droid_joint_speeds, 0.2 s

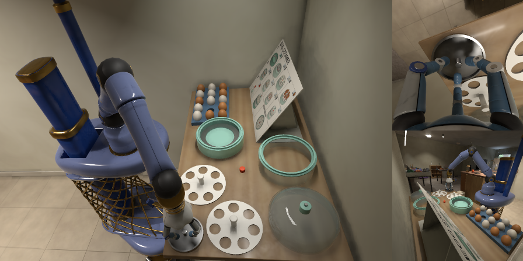R joints 40 36 -11 96 8 49 -100, 388 -366 33, 0 0 -100, 70 71 0, 35, tips 0 -26 147, 22 13 147, -22 13 147. Torso joints 455. Base. Camera 582 -702 780, -20 71 -67, 98 15 -13

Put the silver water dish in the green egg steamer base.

[0.01, 0.04, 0.01, 0.01, 0.01, -0.05, 0.00, 0.75, 0.000, 0.000, 0.000, 0.000, 0.000, 0.000, 0.000, 0.000, 0.000, 0.000, 0.000, 0.000, 0.00]
